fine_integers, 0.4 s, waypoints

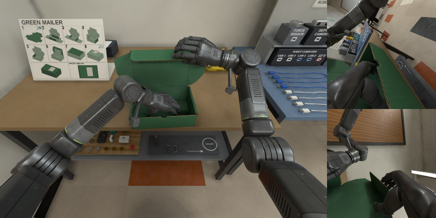R 665 -64 1002, 52 79 -32, -47 58 66, 52, tips 15 14 124, 21 83 126, 4 80 125, -12 80 122, -28 82 109. L 573 3 795, 35 -2 -93, -4 100 -3, 96, tips 15 14 122, 21 -102 125, 4 -106 125, -12 -107 122, -28 -103 103. Base. Head 0 37. Camera 163 0 1261, 69 0 -73, 0 -100 0
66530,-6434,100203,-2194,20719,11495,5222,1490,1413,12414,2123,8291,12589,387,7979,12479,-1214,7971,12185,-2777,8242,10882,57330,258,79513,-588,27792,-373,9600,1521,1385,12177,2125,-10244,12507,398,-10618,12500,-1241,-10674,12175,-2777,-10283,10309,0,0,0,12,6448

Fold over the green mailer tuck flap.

66534,-8459,101050,910,21882,14655,5220,1494,1294,12417,2121,7925,12495,390,8026,12484,-1211,8070,12184,-2768,8331,10871,57211,316,78417,-577,27919,-334,8810,2082,765,12363,2323,-9165,12751,402,-10638,12497,-1236,-10672,12178,-2812,-10409,10186,-39,-4,-2,16,6453
